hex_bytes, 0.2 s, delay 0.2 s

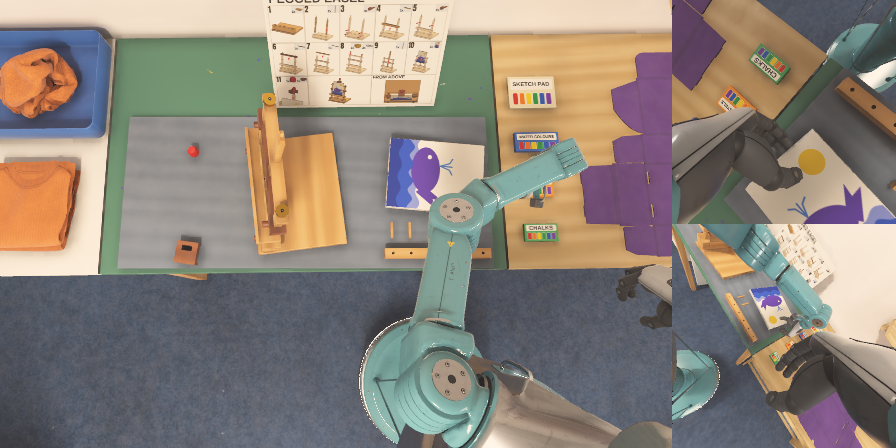R 506 774 -2, 11 94 -33, -30 35 89, 32, tips 15 24 124, 24 71 125, 6 71 125. L 376 1071 274, -74 67 6, -67 -74 6, 33, tips 15 -23 124, 23 -71 125, 6 -70 125. Base. Camera 1154, 0 98 18, 100 0 0

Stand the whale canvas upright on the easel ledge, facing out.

800800800800800800A9380080080080080080080080080080C72A8B4800800800A8D800800800800800800800800800800800800
